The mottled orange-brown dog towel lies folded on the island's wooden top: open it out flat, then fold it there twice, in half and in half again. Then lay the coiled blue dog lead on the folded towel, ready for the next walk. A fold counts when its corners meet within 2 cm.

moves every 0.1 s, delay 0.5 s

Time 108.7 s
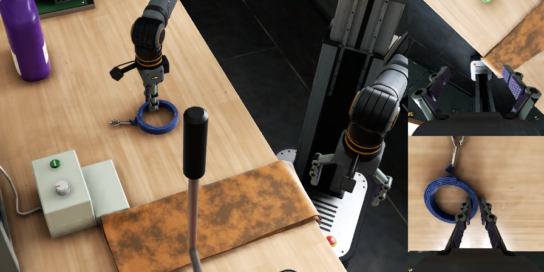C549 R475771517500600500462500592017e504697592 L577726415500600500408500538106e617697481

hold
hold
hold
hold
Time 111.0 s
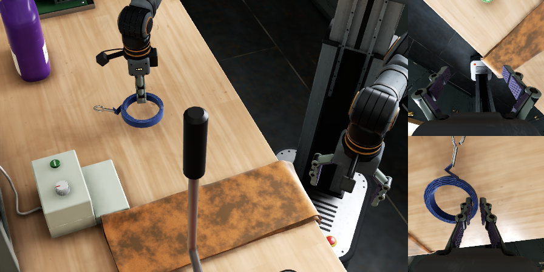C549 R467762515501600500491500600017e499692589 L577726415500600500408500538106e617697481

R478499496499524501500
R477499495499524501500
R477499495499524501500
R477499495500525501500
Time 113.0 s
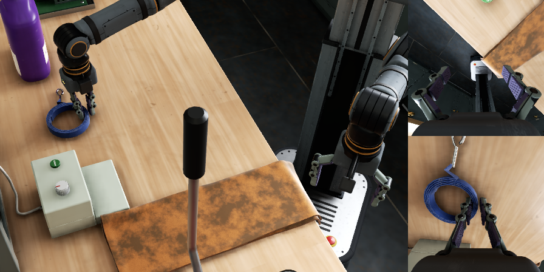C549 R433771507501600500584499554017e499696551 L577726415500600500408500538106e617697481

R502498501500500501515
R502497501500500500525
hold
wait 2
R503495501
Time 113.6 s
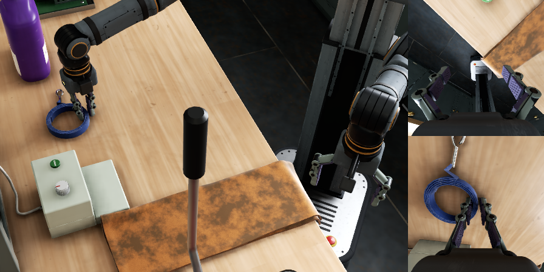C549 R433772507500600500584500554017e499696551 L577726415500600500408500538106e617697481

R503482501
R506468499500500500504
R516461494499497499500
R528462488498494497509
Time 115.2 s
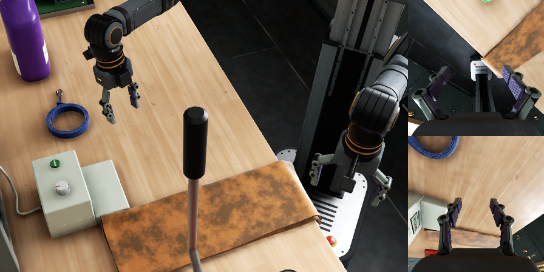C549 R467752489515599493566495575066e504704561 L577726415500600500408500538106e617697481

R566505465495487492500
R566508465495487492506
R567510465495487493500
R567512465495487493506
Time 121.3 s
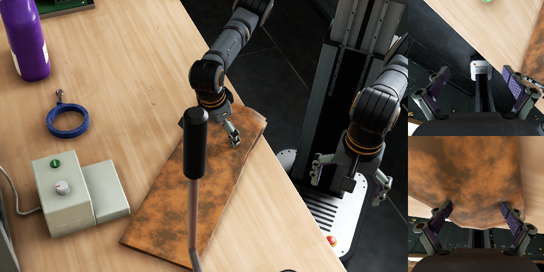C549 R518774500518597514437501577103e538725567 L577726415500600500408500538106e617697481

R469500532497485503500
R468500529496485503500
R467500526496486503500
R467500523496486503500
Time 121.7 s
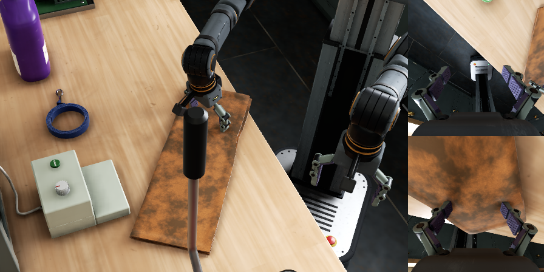C549 R511774509513598513426500568103e528720581 L577726415500600500408500538106e617697481

R467500520496486503500
R467500518496486503500
R468500515495487503500
R469500513495488503500
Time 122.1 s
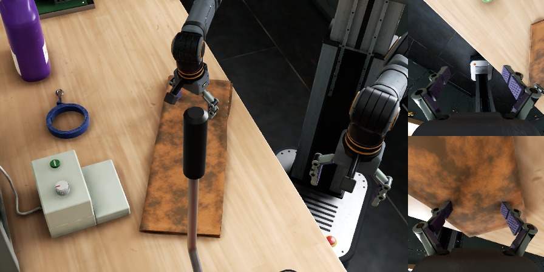C549 R501775518508599511417500555103e517709592 L577726415500600500408500538106e617697481

R470500511495488502500
R471500509495489502500
R474500507495490502500
R481500505497493502500
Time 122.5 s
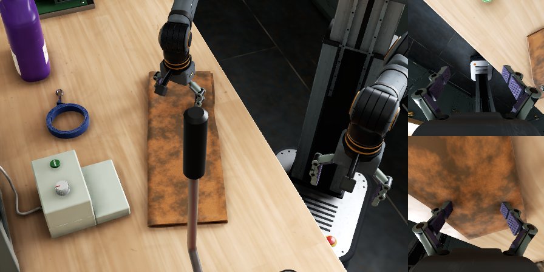C549 R491775524504600507410500543103e507697597 L577726415500600500408500538106e617697481

R489500504
R495500503499498501500
hold
R500500502
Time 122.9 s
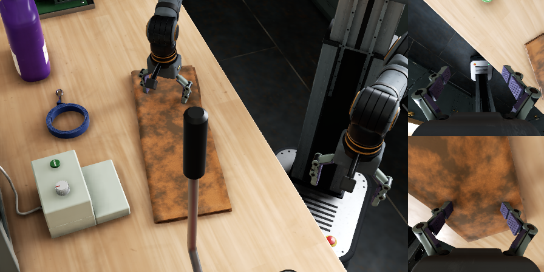C549 R481775527501600502405501530103e501687599 L577726415500600500408500538106e617697481

hold
R501498501
R503486499503501500500
R505474496505502499500
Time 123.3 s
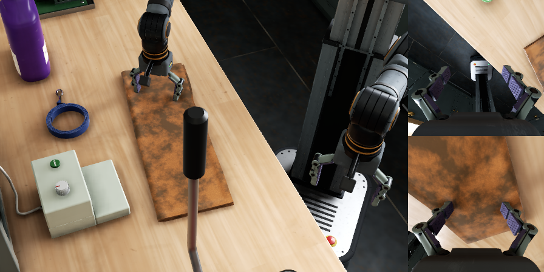C549 R478775527501600500404501527103e500685599 L577726415500600500408500538106e617697481

R510473488505509500500
R515479481502516500500
R520488474500522501500
R522493471499525501500
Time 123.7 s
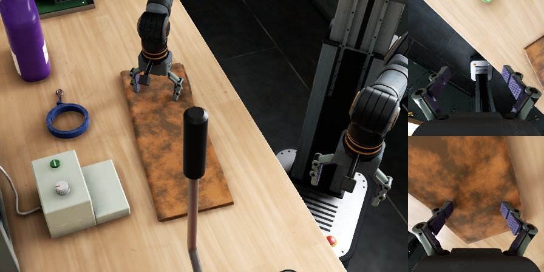C549 R478774527501600500404500527102e499684599 L577726415500600500408500538106e617697481

R523497468499526501500
R524498467499526501500
R524499466499526501500
R524499466499526501500
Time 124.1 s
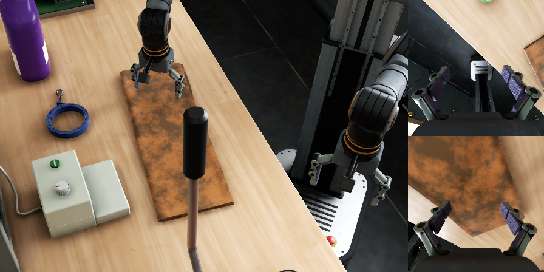C549 R481768523501600504408500539102e499687596 L577726415500600500408500538106e617697481

R524499467499526501500
R524499467499526501500
R524498467499526501500
R524498467499526501500
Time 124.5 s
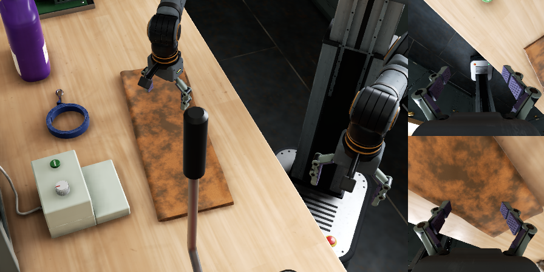C549 R487767514501600502420499560102e509703590 L577725415500600500408500538106e617697481

R523499468499526501500
R522501470500525501500
R518507476500520500500
R513512482500514500500
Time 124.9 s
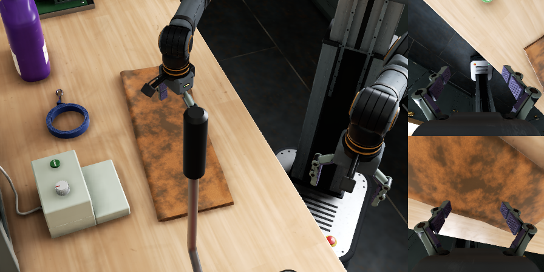C549 R494767504501600501440499580102e519715579 L577726415500600500408500538106e617697481

R508518490
R505521496
R503517499499501501500
hold
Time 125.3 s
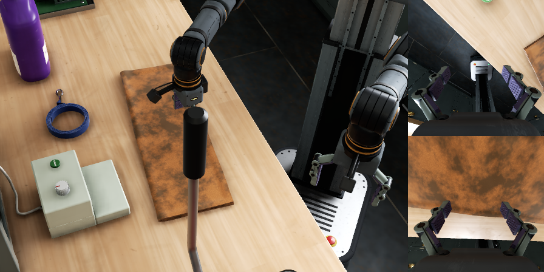C549 R501768494500600501464499593102e529721568 L577726415500600500408500538106e617697481

hold
hold
hold
R507501504
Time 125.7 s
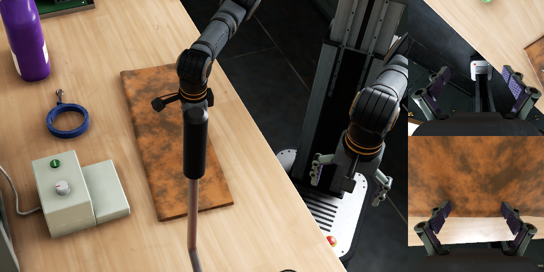C549 R503773490501600501472499596102e533723565 L577726415500600500408500538106e617697481

R514501508500499500500
R522501512500498500500
R527501514500497500500
R530500516500496499500
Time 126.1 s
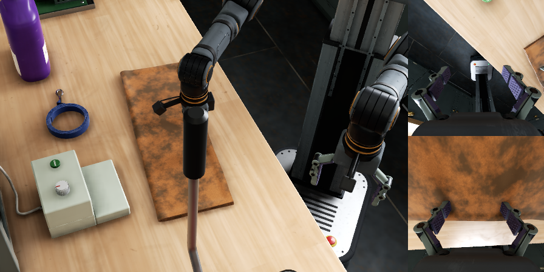C549 R503775490500600500472500596103e534723565 L577726415500600500408500538106e617697481

R532500517500496499500
R534500517500496499500
R534501518501496500500
R535501518501496500500
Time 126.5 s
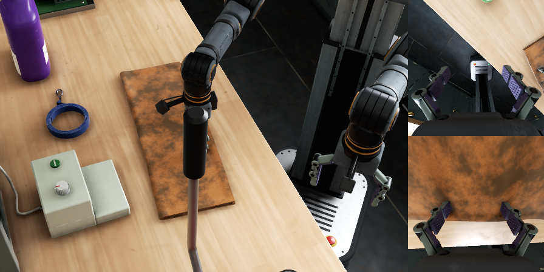C549 R507775492499600500471500596103e537724569 L577726415500600500408500538106e617697481

R535501518501496500500
R534500517
R532500516500497499500
R529501514500497499500
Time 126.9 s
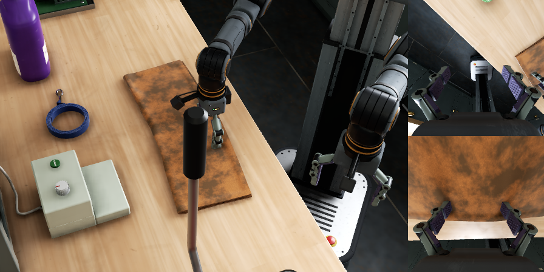C549 R516775497500600499468501595103e545726574 L577726415500600500408500538106e617697481

R525501512500497499500
R518501509
hold
R506501503501499500500
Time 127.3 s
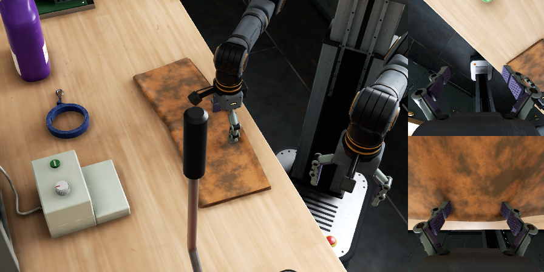C549 R527775502499600500464500593103e556727578 L577726415500600500408500538106e617697481

hold
hold
hold
R499500501500499500500
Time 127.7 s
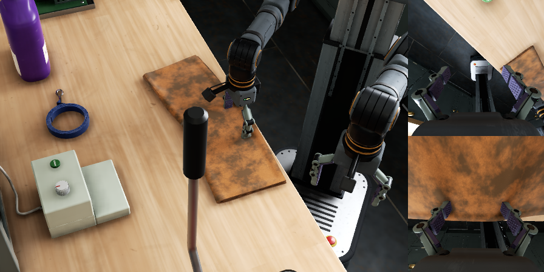C549 R533775505500600499462501592103e563726580 L577726415500600500408500538106e617696481

R497500500500497500500
R494501499500496500500
R493501498500495500500
R491501498500495500500
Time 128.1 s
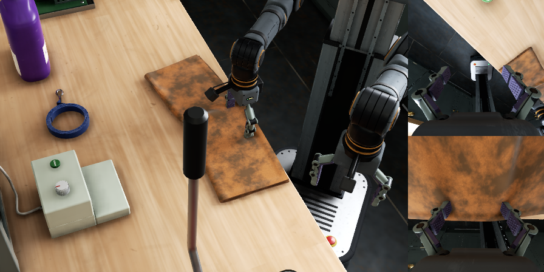C549 R533775505500600500461500592103e564726580 L577726415500600500408500538106e617696481

R492501498500495500500
R494500499500496500500
R496500500
hold
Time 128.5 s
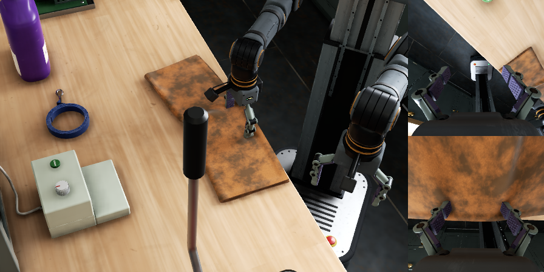C549 R532775505500600500458500591103e562726580 L578725415500600500408500538106e617697481

hold
hold
R498486502
R496473504500499500494
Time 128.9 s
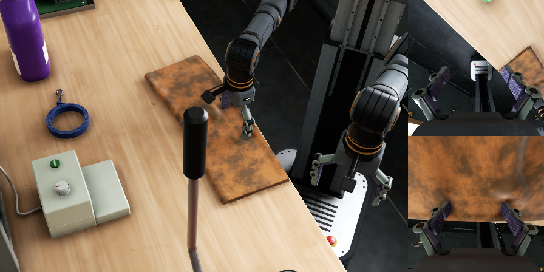C549 R530775504500600500455500589103e559726580 L577726415500600500408500538106e617696481

R492469507502493500500
R489475510503486499491
R485484513505479498500
R482490516505476498490
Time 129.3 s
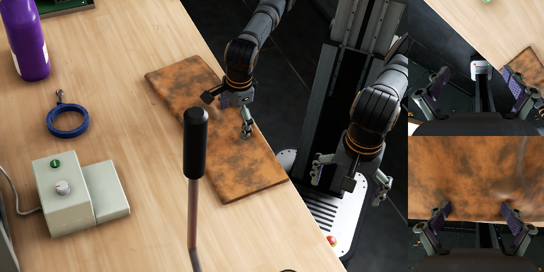C549 R529773504500600500454500589102e558726580 L577726415500600500408500538106e617696481

R480494517506475498500
R479495518506475498494
R479496518506475498500
R479496518506476498495
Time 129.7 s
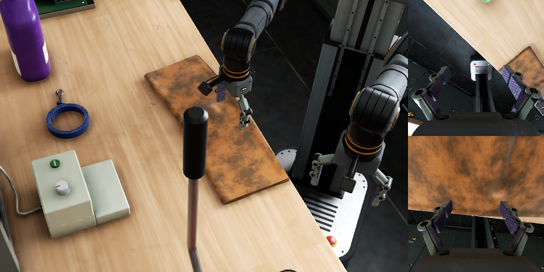C549 R526766506500600502444498583093e551726581 L577725415500600500408500538106e617697481

R479496518506476498500
R479496517505476498494
R479496517505475498500
R479496518505475498495
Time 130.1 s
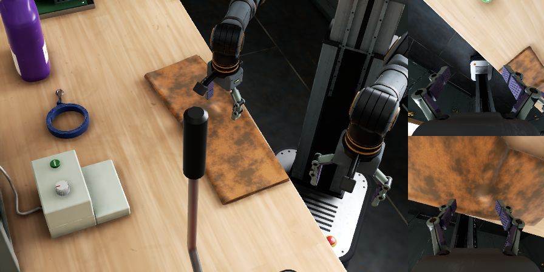C549 R520765511501600509424495565083e539723584 L577726415500600500408500538106e617697481

R479496518506475498500
R480496518506475498495
R480497517506475498500
R480497517506475498494
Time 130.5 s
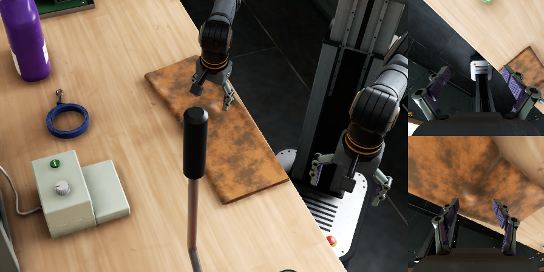C549 R512764517500599515409494540072e529718587 L577726415500600500408500538106e617697481

R480497517506475498500
R479497518505475498495
R480497518505475498500
R480497518505475498495
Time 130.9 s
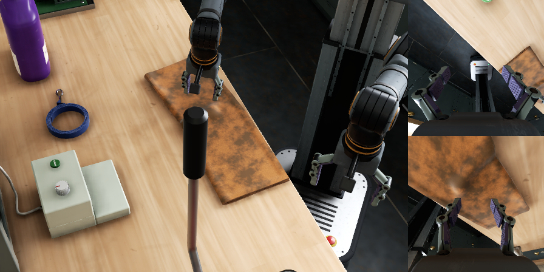C549 R505763522497598521401495514063e521713590 L577726415500600500408500538106e617697481

R482499517506476498500
R483502515505477498500
R487507512504482499500
R491512509
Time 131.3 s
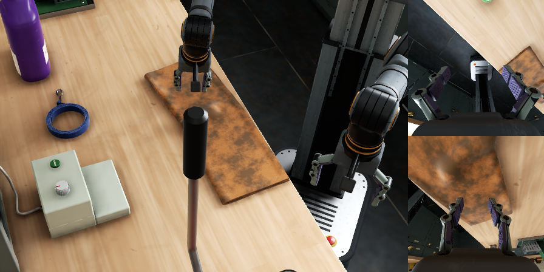C549 R499763527494597525401497487054e515707593 L577726415500600500408500538106e617697481

R495518505
R498521504
R500517506500501500500
R500510510500502500500
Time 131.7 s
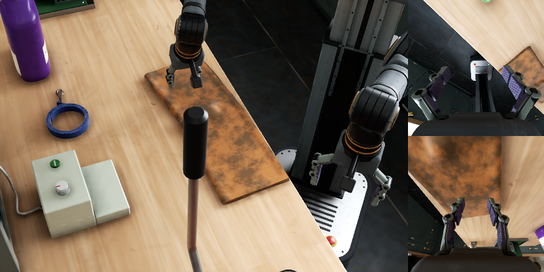C549 R494764531490595528406500466050e511702595 L577726415500600500408500538106e617697481

R499503513500503501500
R499501516500504501500
R499500516500505500500
R499500516500505500500
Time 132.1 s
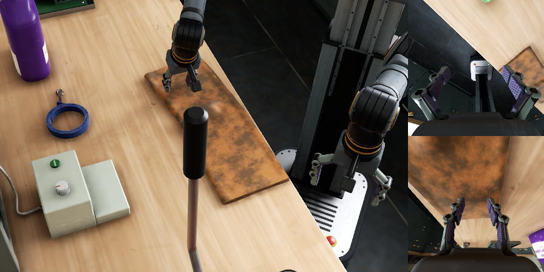C549 R492769532489595529407500462050e514705596 L577726415500600500408500538106e617697481

R499500512
hold
hold
hold
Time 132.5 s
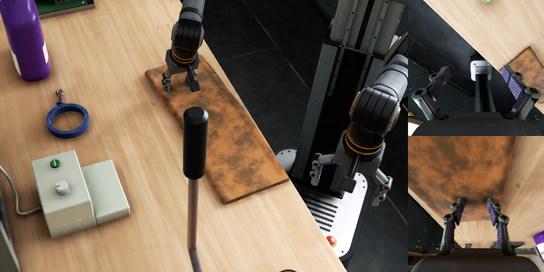C549 R492770536489595529406500465051e511700599 L577726415500600500408500538106e617697481

R501500503
hold
hold
R505486500502500500497
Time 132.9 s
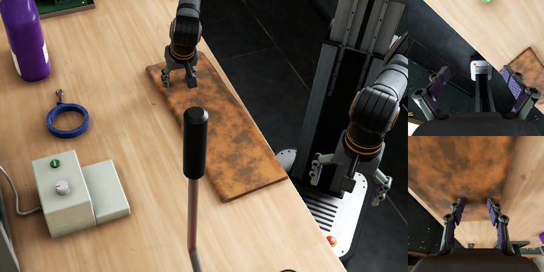C549 R491770538490595529405500468051e508696600 L577726415500600500408500538106e617697481

R510474496502500500505
R525472487499498498500
R541478479495496497490
R555487472491495495496
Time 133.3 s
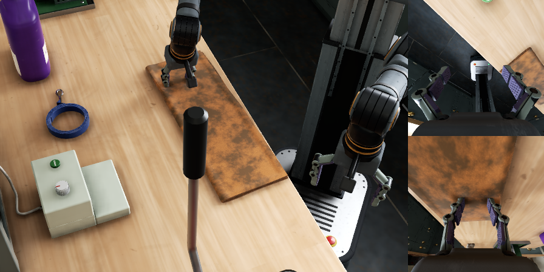C549 R491770539490595529405500468051e508696600 L577726415500600500408500538106e617697481

R562491468488495495500
R564493466487495494500
R565494466486495494493
R565495466486494494500
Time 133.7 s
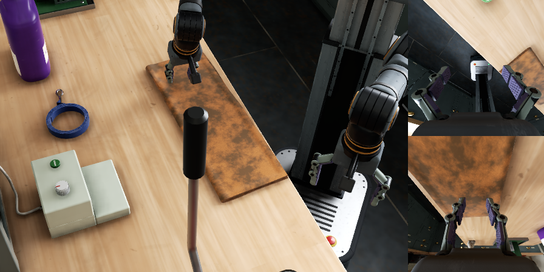C549 R497764536491595528406501467041e507695600 L577726415500600500408500538106e617697481

R562496467487495494500
R546496476491496496500
hold
hold
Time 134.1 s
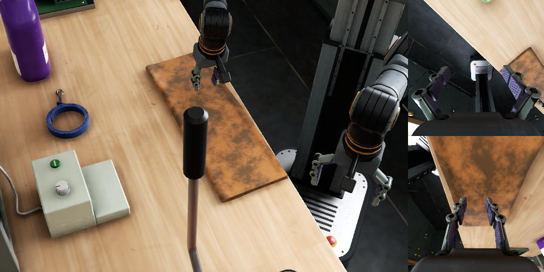C549 R518762525496599514408502460042e524711598 L577725415500600500408500538106e617697481

R504499499
hold
hold
hold
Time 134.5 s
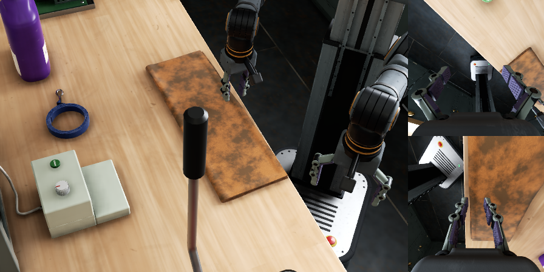C549 R531761518500600504410502456035e551723592 L578726415500600500408500538106e617696481

hold
hold
hold
R501500501
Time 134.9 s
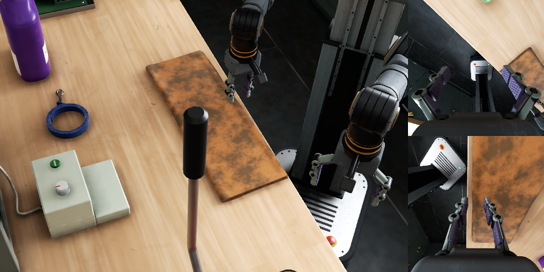C549 R532761517500600504410502456035e553723591 L577726415500600500408500538106e617696481

hold
hold
hold
R496509508498499500500
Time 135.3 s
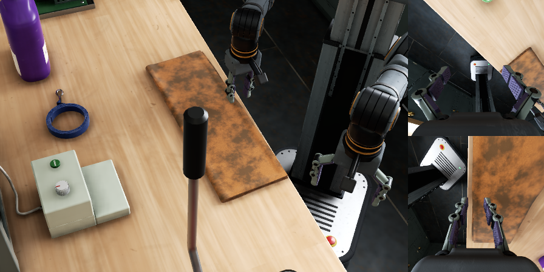C549 R532761517500600504410502456035e553723591 L577726415500600500408500538106e617696481

R492518515496497500500
R491525517
R494525512
R498518506
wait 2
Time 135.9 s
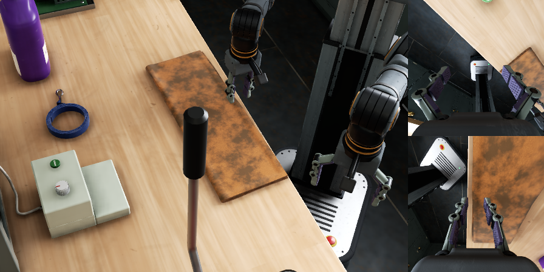C549 R531763518500600503411501455035e550721595 L577726415500600500408500538106e617696481

R502500500499500500491
hold
hold
R501499501500500500500
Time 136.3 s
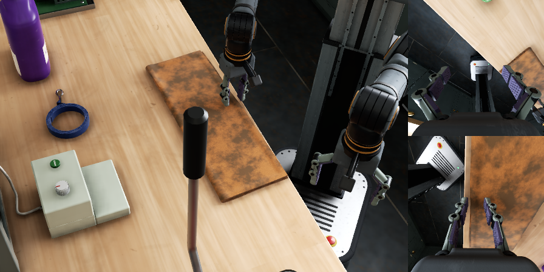C549 R529770521500600501411501454035e546718600 L577725415500600500408500538106e617696481

R501499501
R501499501500500500490
hold
hold
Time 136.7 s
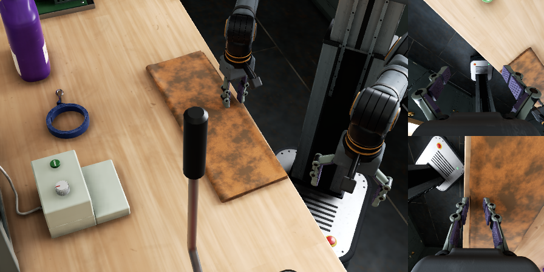C549 R529770521500600500411500454026e546718601 L577726415500600500408500538106e617696481

hold
hold
R501500501500500501493
hold
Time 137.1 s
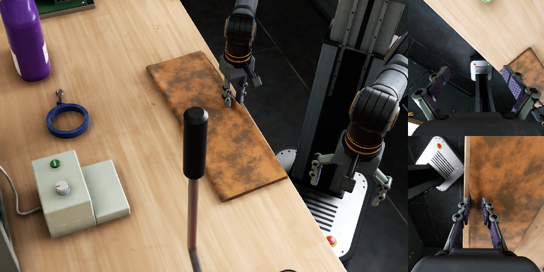C549 R529770521500600500411500454017e545717601 L577726415500600500408500538106e617696481

hold
hold
hold
R501499500500500500495
